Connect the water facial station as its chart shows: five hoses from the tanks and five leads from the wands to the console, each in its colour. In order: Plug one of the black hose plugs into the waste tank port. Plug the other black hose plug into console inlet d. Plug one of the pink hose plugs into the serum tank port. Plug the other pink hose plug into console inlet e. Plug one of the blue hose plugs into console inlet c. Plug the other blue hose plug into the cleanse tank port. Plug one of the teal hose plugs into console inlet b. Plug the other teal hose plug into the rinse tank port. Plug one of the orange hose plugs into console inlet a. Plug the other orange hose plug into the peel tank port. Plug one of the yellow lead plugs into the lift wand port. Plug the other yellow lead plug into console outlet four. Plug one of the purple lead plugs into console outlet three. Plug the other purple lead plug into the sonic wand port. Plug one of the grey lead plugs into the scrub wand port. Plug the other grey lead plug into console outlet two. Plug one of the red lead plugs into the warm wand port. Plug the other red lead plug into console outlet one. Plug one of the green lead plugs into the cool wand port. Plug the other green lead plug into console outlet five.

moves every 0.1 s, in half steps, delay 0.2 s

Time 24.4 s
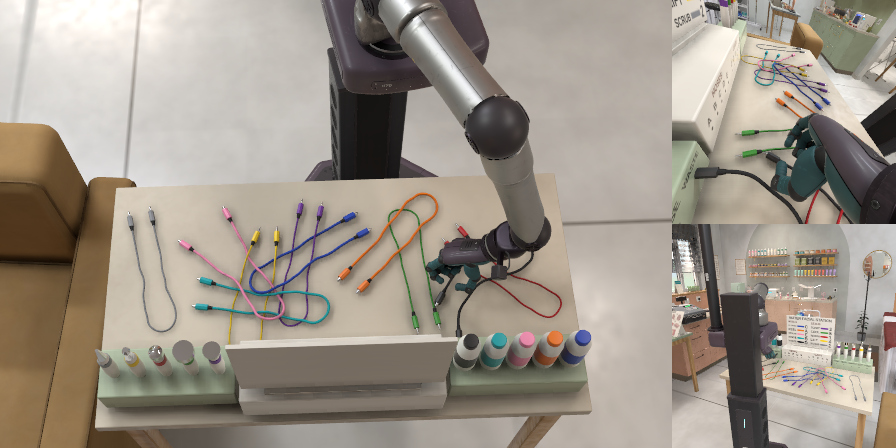C564 R552932426485593466409501542012t517528606i517567608m506543574r490540566l478539560e559802440

Re493508495
R499500504
hold
hold
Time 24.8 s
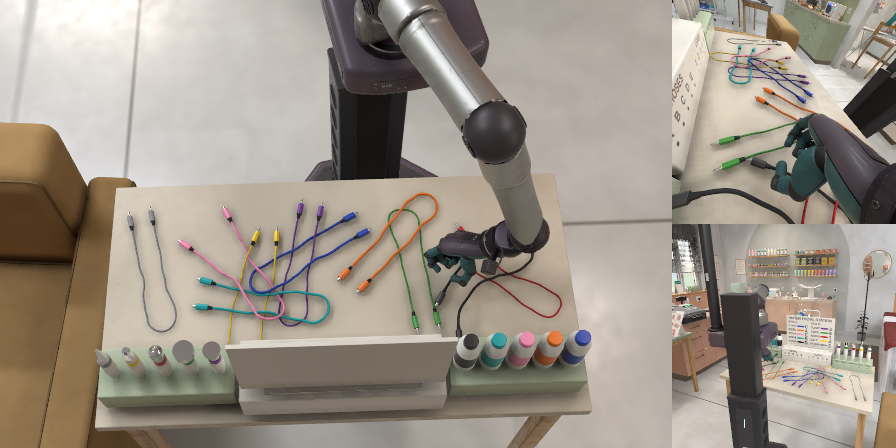C564 R551934431480593469417500555012t517528606i517567608m506543574r490540566l478539560e558804440

R495512483500496500500
R492528468500492500500
R489548458500492500500
R489556460498492499500
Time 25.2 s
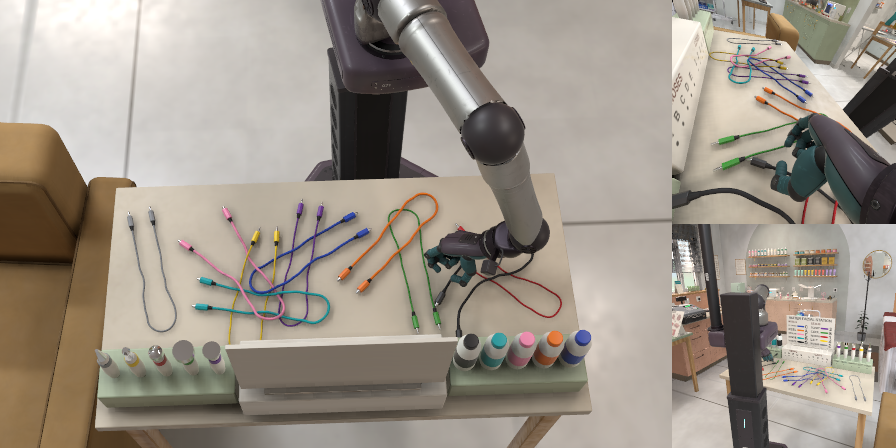C564 R551934431480593469416500555012t517528606i517567608m506543574r490540566l478539560e558805440

R491552471
R494540487
R497522497
hold
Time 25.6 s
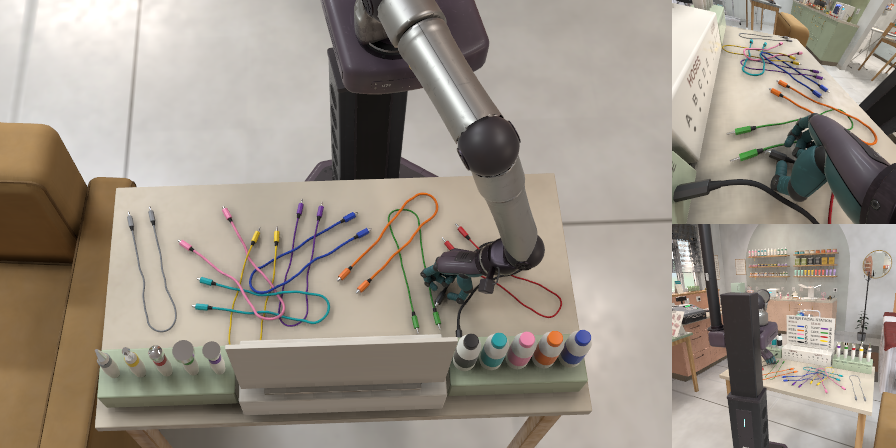C564 R550943424481593467414500551012t517528606i517567608m506543574r490540566l478539560e557814439

R499502502
hold
hold
hold
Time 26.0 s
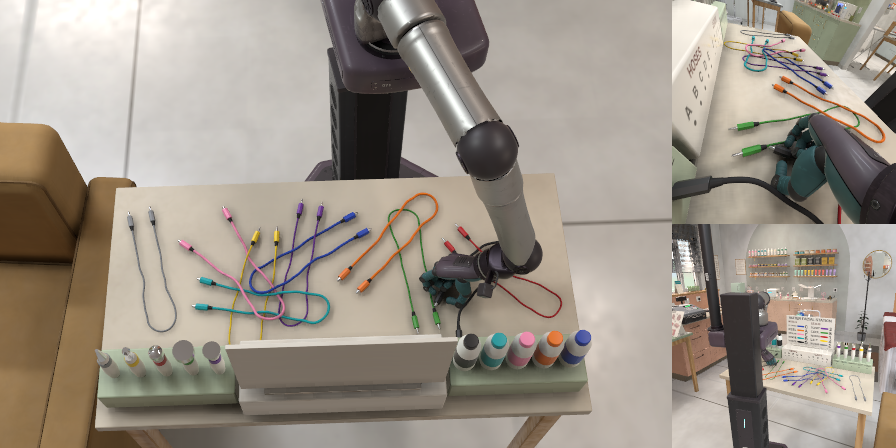C564 R549946423481593467414500551012t517528606i518566607m506543574r490540566l478539560e557817439

Rt500505500i500496500
hold
Ri500498500
Ri500501500
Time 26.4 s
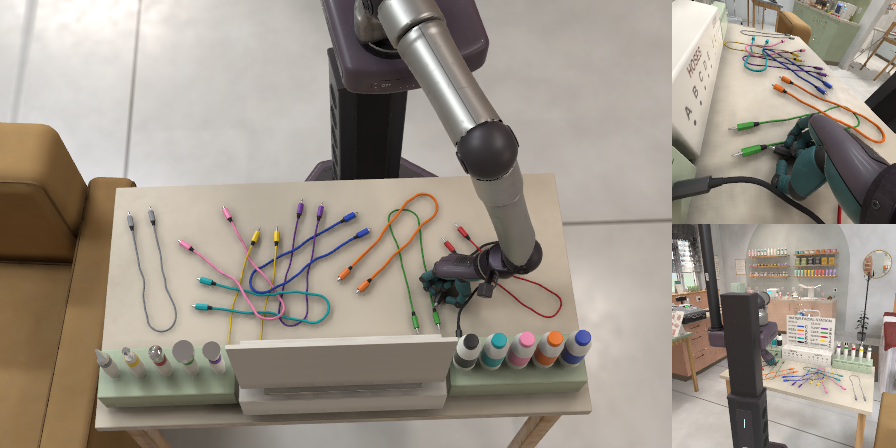C564 R549946424481593467414500551009t517530606i518565607m506543574r490540566l478539560e557817439

Rt500501500
Rt500498500i500500501
Rt501502498i501494498m500500499r500501499l501501499
Rt500501501i500496501m500501500l501500500
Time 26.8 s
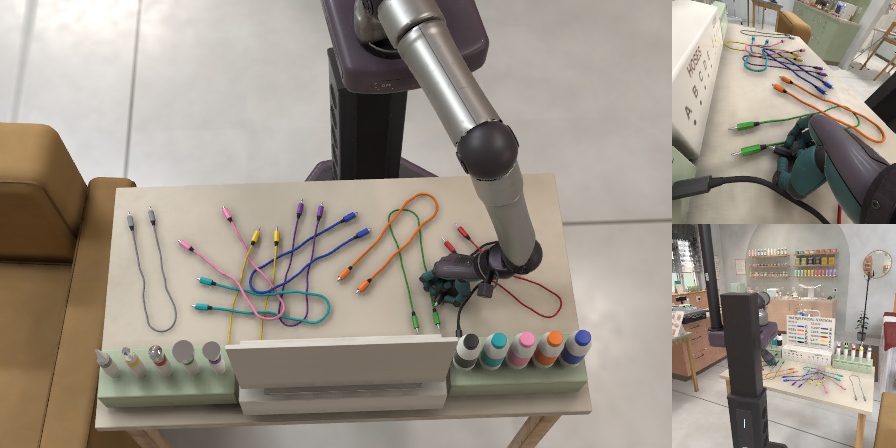C564 R550946423481593467414500551007t517533606i518566607m506543574r490540566l478539560e557817439

Rt500503501i500496501
Ri500497501m500500501
Rt500502500i500496501r500500501
Rt500497499i500498500
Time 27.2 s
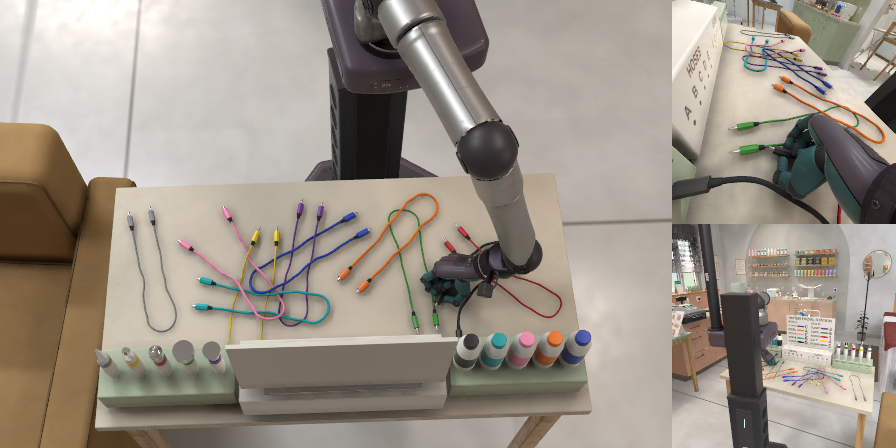C564 R550946424481593467414500551004t518534607i518562607m506544574r490541566l479539560e557817439

Rt501506496i502492496m500500498r500500499l500500499
Rt502515491i503485491m500500497r500500497l500500497
Rt503520488i504482488m500500497
Ri503483490m500500497r500500497l501500497
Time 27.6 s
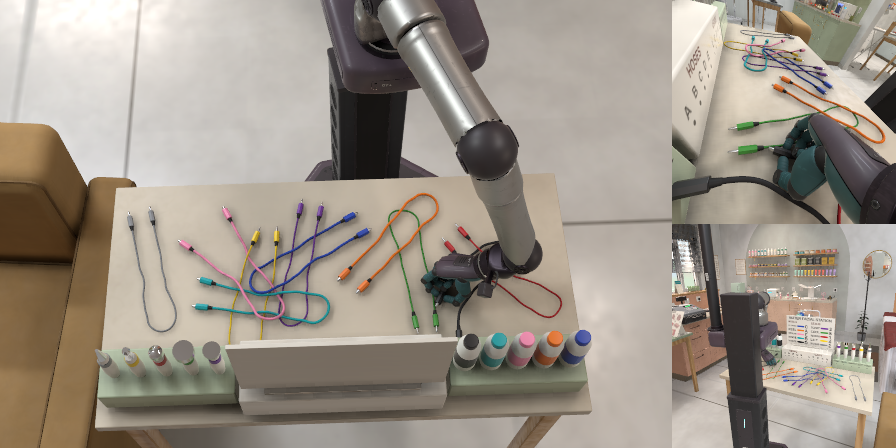C564 R550946424481593467414500551001t518535605i519559607m506543573r490541565l479539559e557817439

Rm500500497r500500497l501501497
Rt502518489i504482490m500500497r500500497
Rt502518489m500500497r500500497l500500498
Rt502519489i504481489m500500497r500500497l500500498
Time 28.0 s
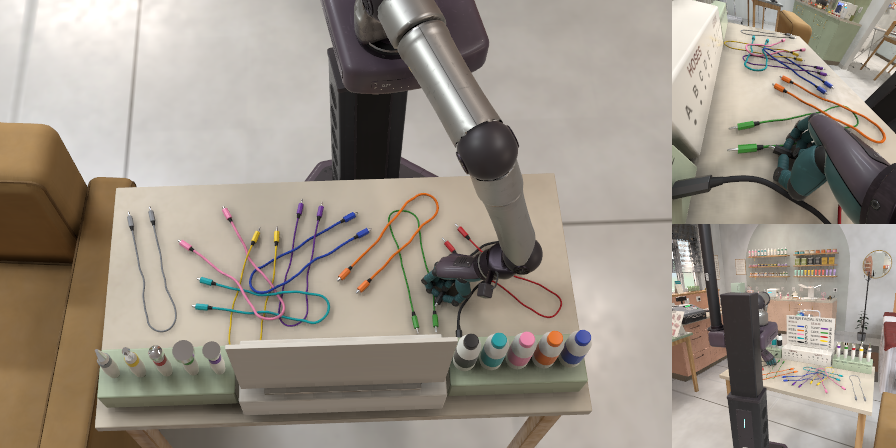C564 R550946423481593467414501551000t518537605i518559606m506543569r490540561l479539555e557817439

hold
Rt502519488m500500497r499501498l500501498
hold
R499498502
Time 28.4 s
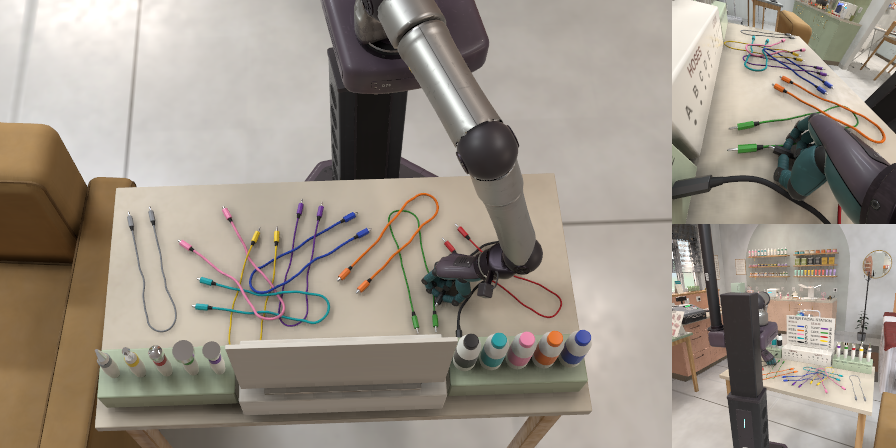C564 R550946423481593467414501551000t518537605i518559607m506543566r491540558l479540553e557817439

R497484501i504481488m500501499r500501499l500501499
R493464502
R481438510500498500500
R474420527500496500500m500501499r500501499
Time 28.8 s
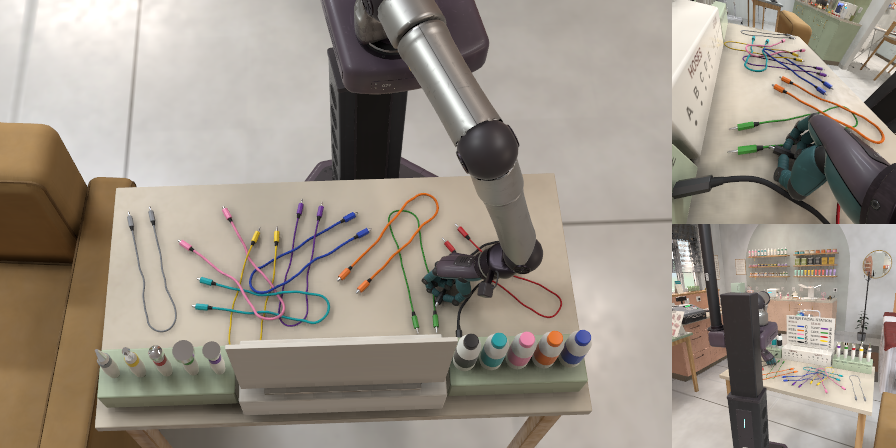C564 R550945423482593467414501551000t518537605i518559607m506544563r490542557l478541551e557816439

R471420568500492500500e509410512
R474430610500488500500e531414526
R476436638500484500500e545426535
R474432639500482500500e545428539
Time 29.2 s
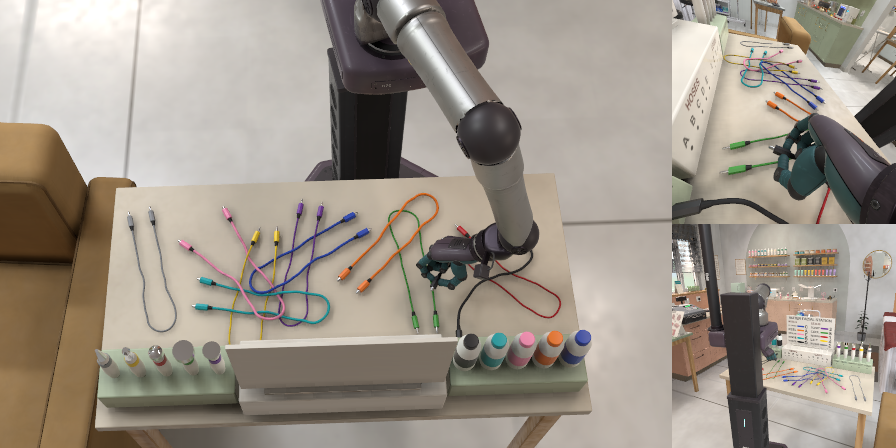C564 R546932430483593466412501548000t518537605i518559607m506545562r490542556l478541551e556803439

R461410609502480501500e528412542
R450388569502478501500e500390540
R440372515502480501500
R436370471500480500500
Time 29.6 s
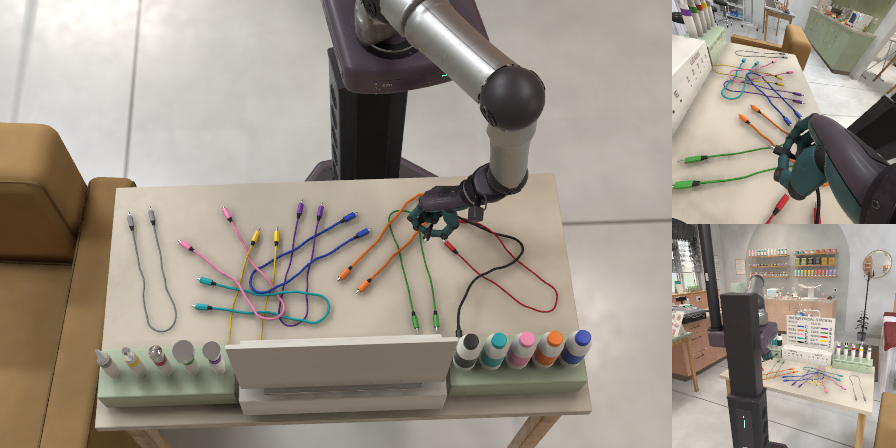C564 R541919451487593465407501537000t518537605i518559607m506545562r490542556l478541551e564789446

R434382430499482502500
R433402406499480502500
R432450391499478502500
R433500385500476500500
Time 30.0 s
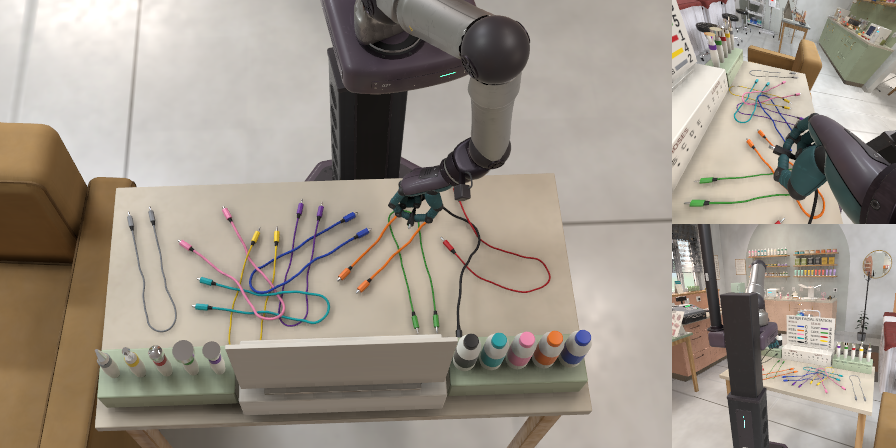C564 R531898445491593463403501526000t518537605i518559607m506545562r490542556l478541551e554767452

R439556391500478500500
R447596405500480500500
R455622418499482502500
R463632425497482501500
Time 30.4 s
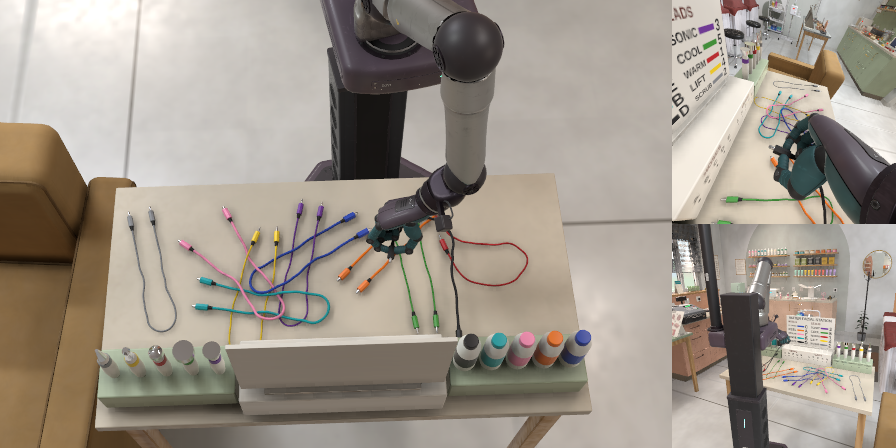C564 R521899426496593463401501513000t518537605i518559607m506545562r490542556l478541551e544763450

R467632431498484499500
R472626435498486499500
R480606444500490500500
R486586455500492500500
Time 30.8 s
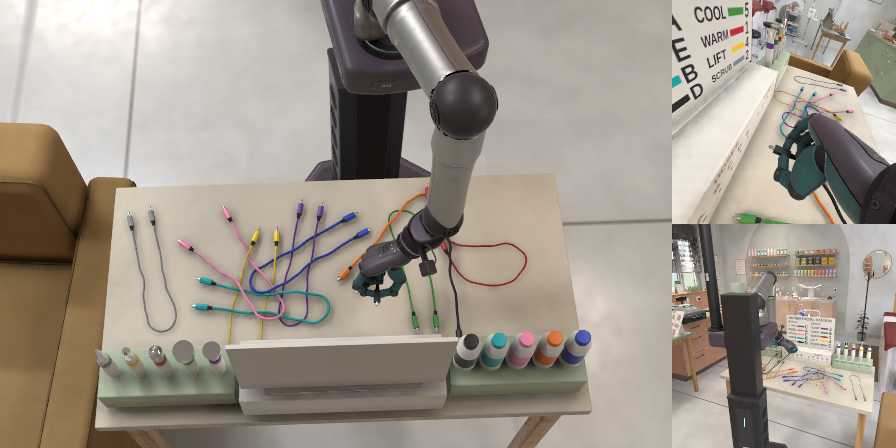C564 R514921413499593463400500503000t518537605i518559607m506545562r490542556l478541551e544784439

R492564463
R495548471
R498528482
hold
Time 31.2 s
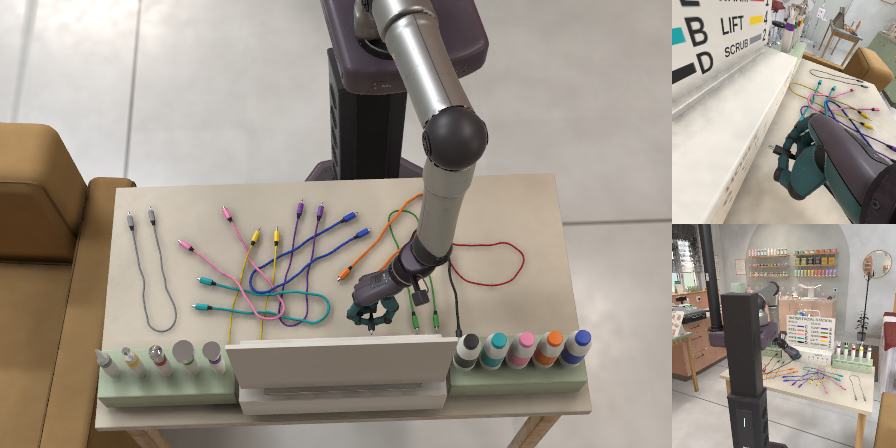C564 R512935404501593463400500499000t518537605i518559607m506545562r490542556l478541551e542800435

hold
R500500500
hold
hold
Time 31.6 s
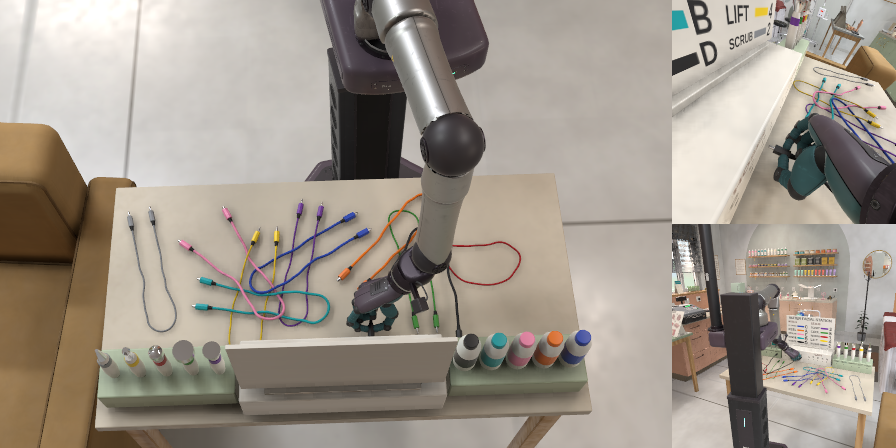C564 R512938403501593463400500499000t518537605i518559607m506545562r490542556l478541551e542804434

hold
hold
hold
hold
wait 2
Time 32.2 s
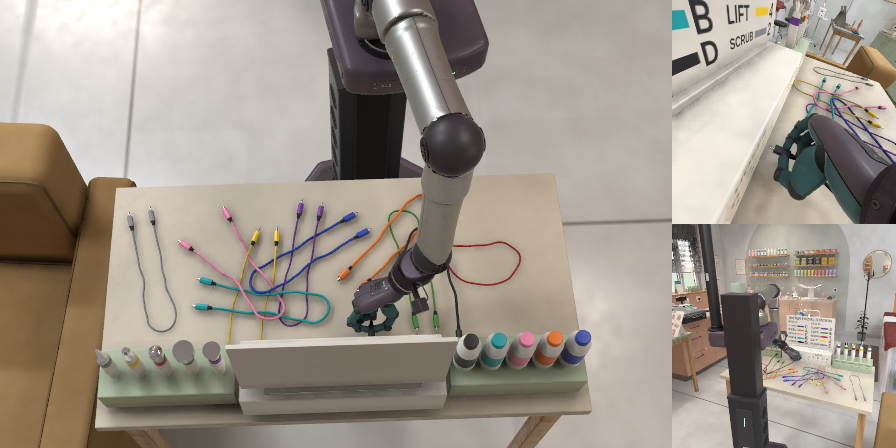C564 R512938403501593463400500499000t518537605i518559607m506545562r490542556l478541551e542804434

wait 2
R501498498504498499500
R502496494506496500500
R503496492506496500500
R501498492
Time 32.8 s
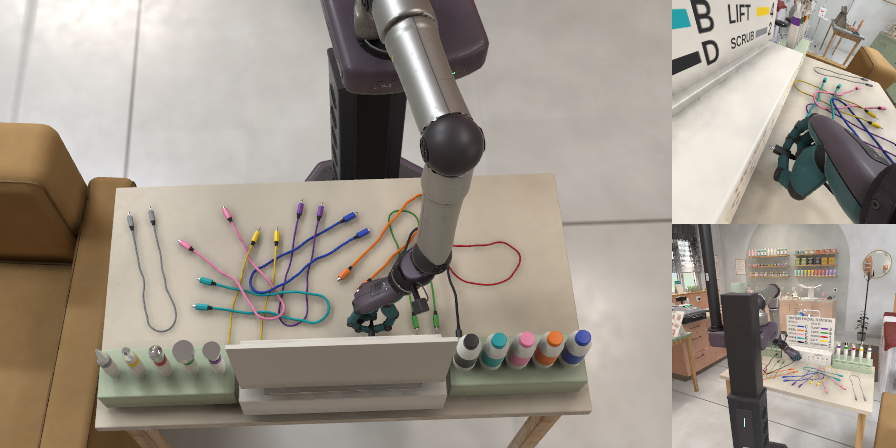C564 R513938402501593464400500498000t518537605i518559607m506545562r490542556l478541551e541804434

R499500491
R499500491
R498498493
R498498493
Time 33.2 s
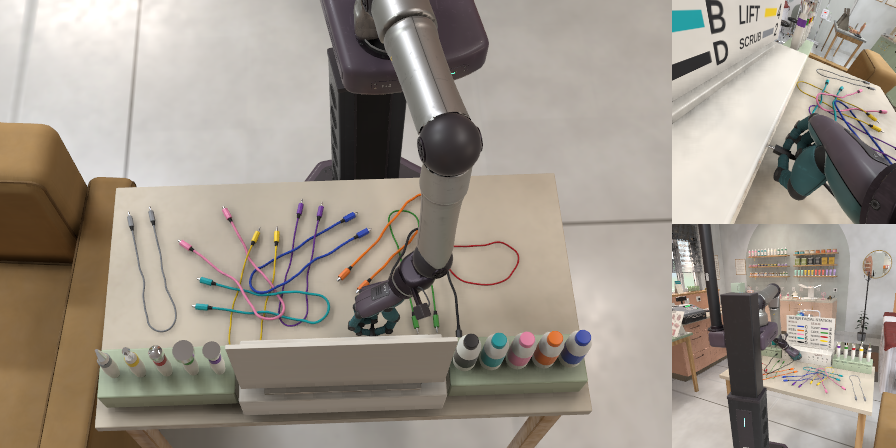C564 R513938401501594466400500497000t518537605i518559607m506545562r490542556l478541551e540803434

hold
R498498495
hold
hold
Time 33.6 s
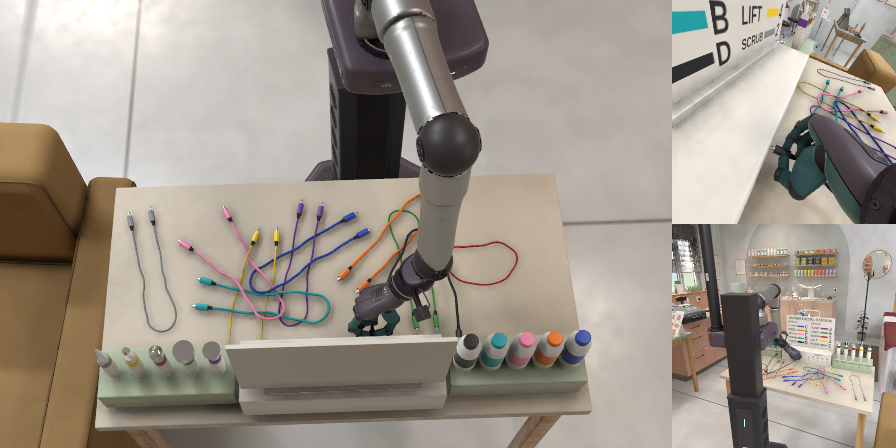C564 R513938400501594466400500497000t518537605i518559607m506545562r490542556l478541551e540804434

hold
hold
R498498495
R497496490
R498496487
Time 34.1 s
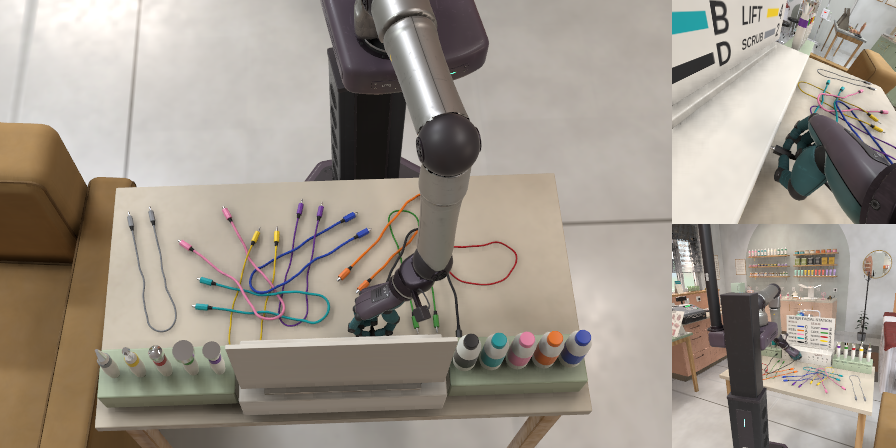C564 R513938400501594466400500497000t517537605i518559607m506545562r490542556l478541551e540804434

R499496485
R500496483
R500496481
R501496479
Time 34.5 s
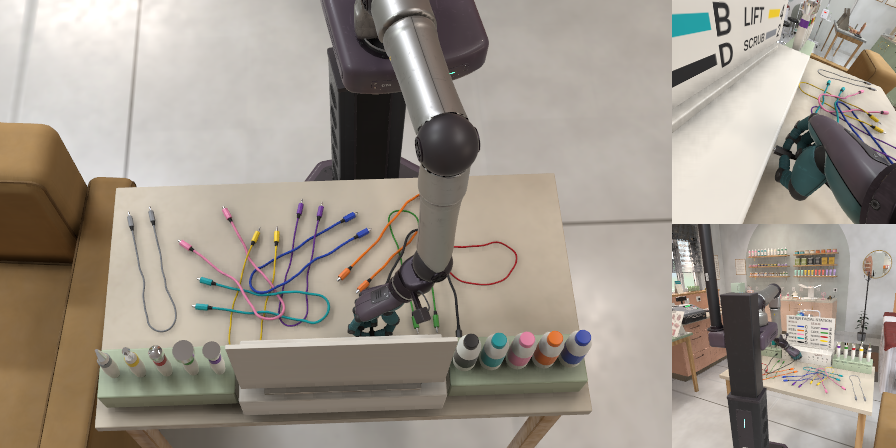C564 R513938399501594466400500497000t516537605i518559607m506545562r490542556l478541551e539804434

R503496480
hold
hold
R501498490
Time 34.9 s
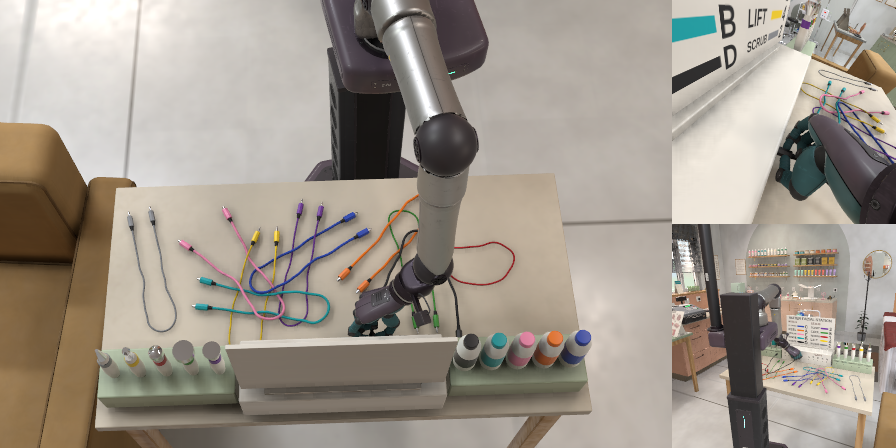C564 R513938398501594466400500497000t516537605i518559607m506545562r490542556l478541551e539804433

R499498496
R499498502
R498498506
R498498506
hold
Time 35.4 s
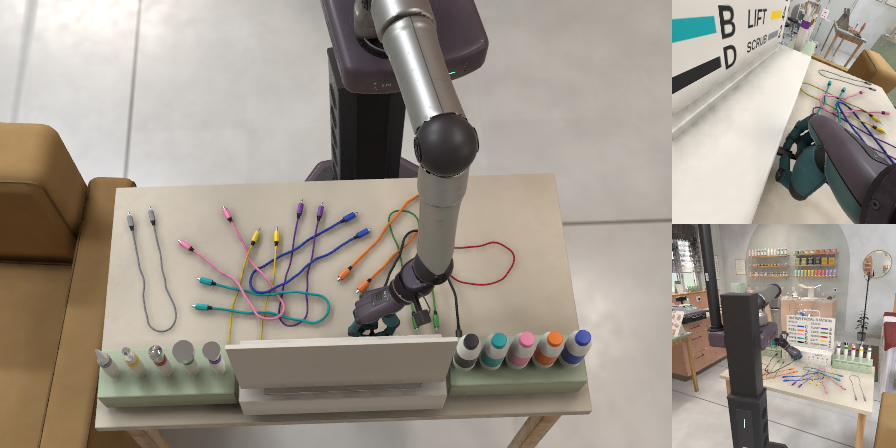C564 R513938398501594466400500497000t516537605i518559607m506545562r490542556l478541551e539804433

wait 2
Rt504519488
hold
R501498504
hold
